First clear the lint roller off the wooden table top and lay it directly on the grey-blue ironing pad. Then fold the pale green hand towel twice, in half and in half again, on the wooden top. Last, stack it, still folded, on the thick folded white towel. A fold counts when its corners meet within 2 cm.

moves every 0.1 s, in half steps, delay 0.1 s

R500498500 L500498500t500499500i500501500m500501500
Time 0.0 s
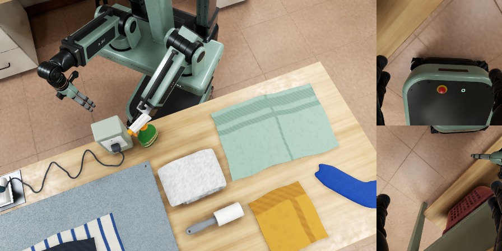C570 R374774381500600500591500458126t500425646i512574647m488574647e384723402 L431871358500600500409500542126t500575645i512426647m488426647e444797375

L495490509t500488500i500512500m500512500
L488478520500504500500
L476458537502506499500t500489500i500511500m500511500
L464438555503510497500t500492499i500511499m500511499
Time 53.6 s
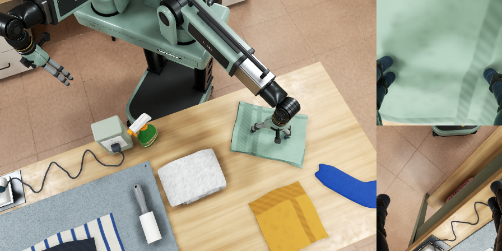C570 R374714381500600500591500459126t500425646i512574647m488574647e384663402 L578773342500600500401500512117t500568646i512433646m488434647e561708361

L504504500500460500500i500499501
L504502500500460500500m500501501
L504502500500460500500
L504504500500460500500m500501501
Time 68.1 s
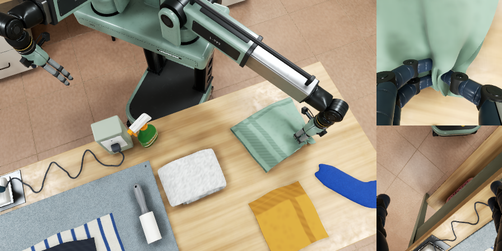C570 R374714381500600500591500459126t500425646i512574647m488574647e384663402 L612773338491599495588510546005t500509641i512485645m488487644e597710356

L496478500i500520492m500518493
L495466498
L495460498t500481490i500520491m500518492
L495464498i500520491m500519492
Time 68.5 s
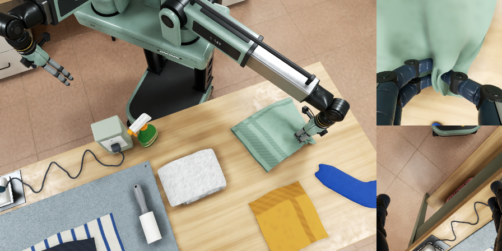C570 R375714381500600500591500459126t500425646i512574647m488574647e384663402 L611771338491599495588510546005t500509642i512487645m488488645e596707356

L496478500t500480489
hold
hold
Li500520491
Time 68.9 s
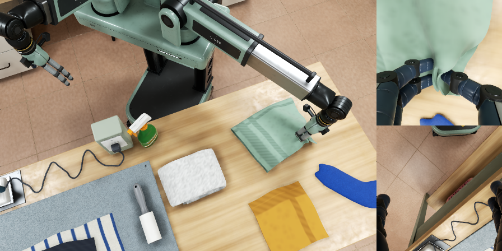C570 R374714381500600500591500459126t500425646i512574647m488574647e384663402 L611767337491600495588510546005t500509642i512487646m488488645e596704355

hold
Lm500519491
L499496498501500497500
L497492497505500491500
L496488495509498486500
L493486494515498479500
L491484493518498474500
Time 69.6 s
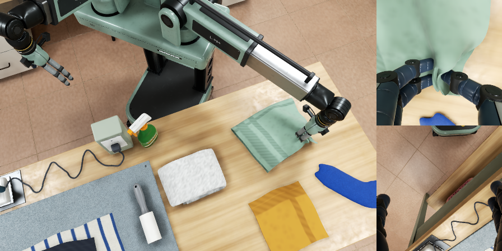C570 R375714381500600500591500459126t500425646i512574647m488574647e384663402 L611766337495600498588505547005t500509642i512487646m488488645e594703354

L487484490519498471500
L485484489519496471500
L482484488521496470500i500520491
L480484487521496470500t500479488
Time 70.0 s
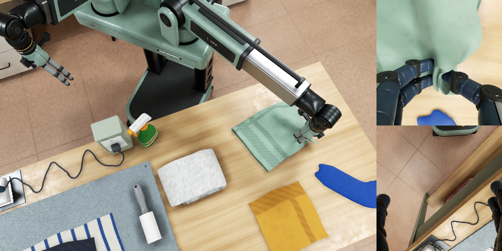C570 R374714381500600500591500459126t500425646i512574647m488574647e384663402 L609763336511599508587487548005t500510642i512488646m488489645e585701348

L476484484521496470500
L474486482518496469500t500478488
L471486481518498469500
L471488481518498469500
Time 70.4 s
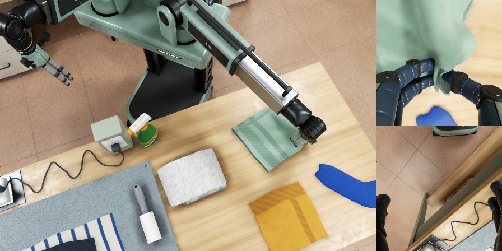C570 R374714381500600500591500459126t500425646i512574647m488574647e384663402 L606761334527594520582466547005t500510643i512488645m488489645e573702340

L469488482519498471500
L469490480519496471500
L467492481518496469500t500477487
L466494479518498469500m500518492
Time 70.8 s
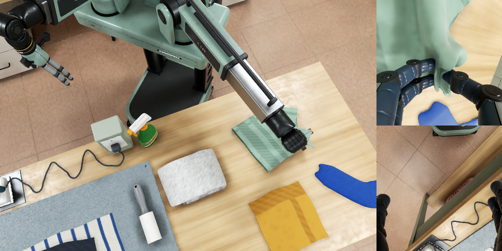C570 R374714381500600500591500459126t500425646i512574647m488574647e384663402 L602759331542585530574448543005t500511643i512489645m488489645e562705333

L464496480518498469500
L466496479520498469500
L466500479518498469500i500519491
L467502481518498469500
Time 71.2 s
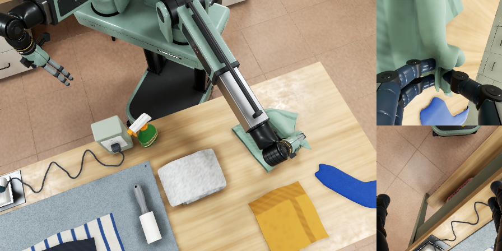C570 R374714381500600500591500459126t500425646i512574647m488574647e384663402 L596758327556573539562431538004t500511643i512489645m488490645e550710325

L467502483518498469500
L468504485518498469500
L468504485518498469500
L468508485516498470500
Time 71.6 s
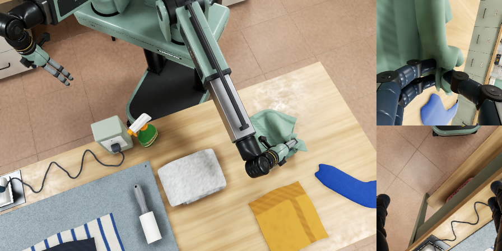C570 R374714381500600500591500459126t500425646i512574647m488574647e384663402 L591758324568557547548418530004t500512644i512489645m488491644e540719319

L468512485515498473500m500517492
L468518485513498480500
L470524488t500475486
L476522492504500494500
